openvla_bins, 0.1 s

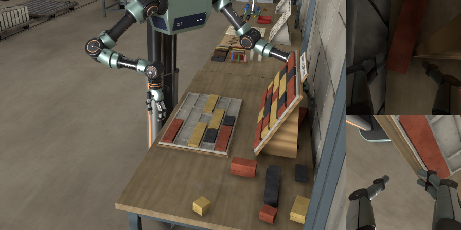R -83 0 1748, 0 88 48, 65 37 -66, 59, tips 0 -39 145, 12 37 146, -12 38 146. L 684 -39 1940, -2 100 5, -95 -3 30, 80, tips 0 49 145, 12 -48 147, -12 -49 147. Base. Camera 1791, 0 -88 -48

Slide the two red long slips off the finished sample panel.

128 128 128 128 128 128 120 128 128 128 128 128 128 128 128 128 128 131 128 128 127 127 163 128 128 128 128 128 128 128 128 128 128 128 128
